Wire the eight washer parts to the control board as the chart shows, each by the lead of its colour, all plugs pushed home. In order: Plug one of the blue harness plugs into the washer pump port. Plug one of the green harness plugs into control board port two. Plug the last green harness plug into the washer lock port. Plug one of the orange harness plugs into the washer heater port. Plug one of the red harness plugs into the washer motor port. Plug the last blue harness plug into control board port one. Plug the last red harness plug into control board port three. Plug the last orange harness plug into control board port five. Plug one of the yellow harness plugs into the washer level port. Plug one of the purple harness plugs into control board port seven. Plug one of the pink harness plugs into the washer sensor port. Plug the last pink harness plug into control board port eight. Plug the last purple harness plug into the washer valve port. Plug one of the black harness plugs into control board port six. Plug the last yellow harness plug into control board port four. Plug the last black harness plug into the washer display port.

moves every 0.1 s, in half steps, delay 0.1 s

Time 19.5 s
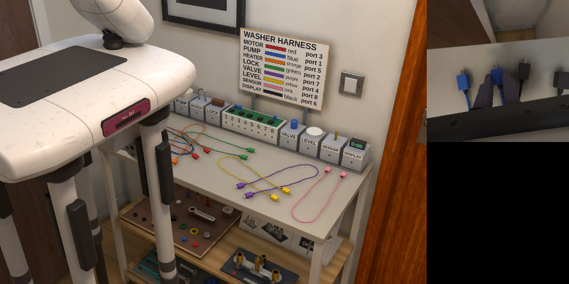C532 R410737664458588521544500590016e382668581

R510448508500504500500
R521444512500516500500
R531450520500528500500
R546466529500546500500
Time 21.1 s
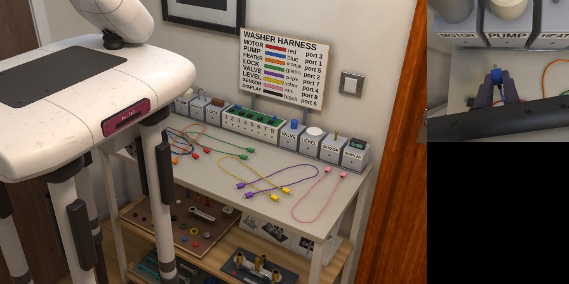C532 R452723690522587544590500457017e390666590

R521532517502524499500
R510526510500512500500
R505518507
R502508503
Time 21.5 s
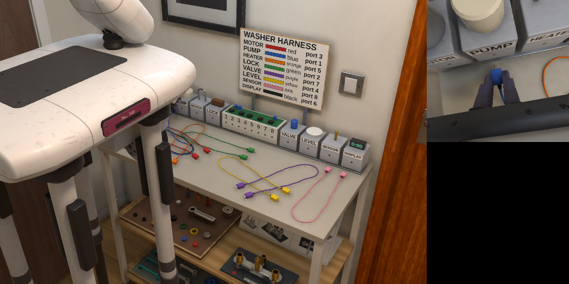C532 R457728694529587541582499443017e393670592

R500504500
hold
hold
hold
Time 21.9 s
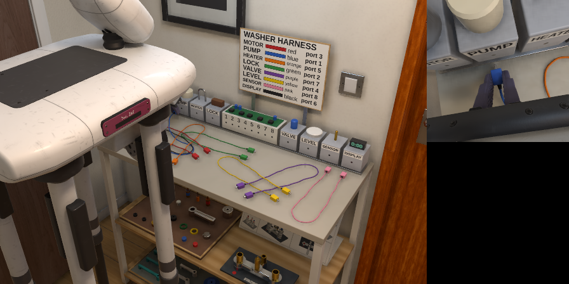C532 R457729694529587541582499443017e393670592

hold
R502500503
R506500508
R507500510
R507498510
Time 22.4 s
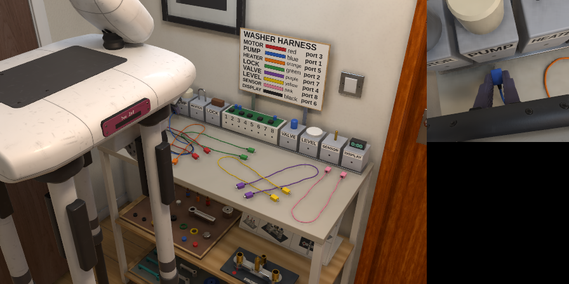C532 R457729695528587541582499443017e395670593

R508498509
R510498510
R507500510
R507500510500502500500
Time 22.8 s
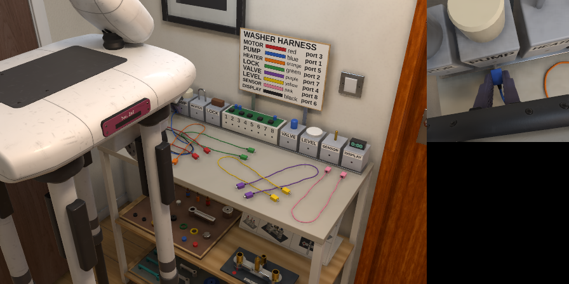C532 R459729697528587541582499443017e397670595

R505500511
R508500512
R507500514
R509500516
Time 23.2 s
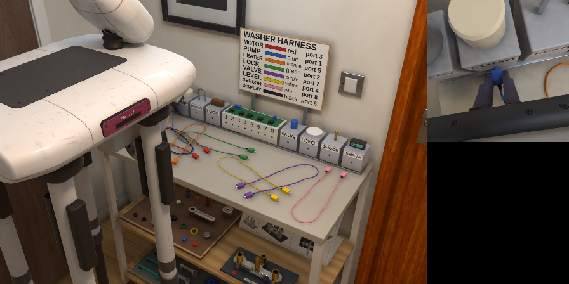C532 R460729698529587540582499443017e399670596

R510500518
R509500516
hold
hold
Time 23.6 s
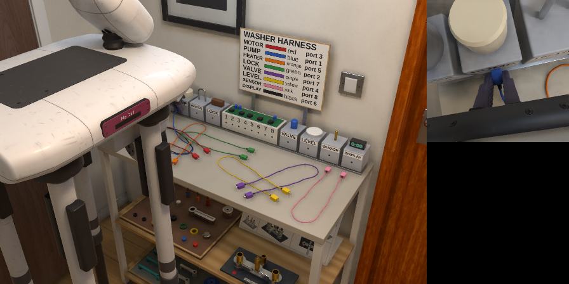C532 R461729699528588539582499442017e400670597

R502500506
R498500501506498498514
R497500499504498499507
hold
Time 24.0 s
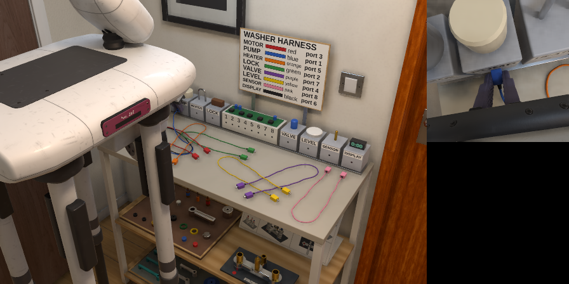C532 R461729699528587540582500443017e399670596

hold
hold
R498494497
R497486492
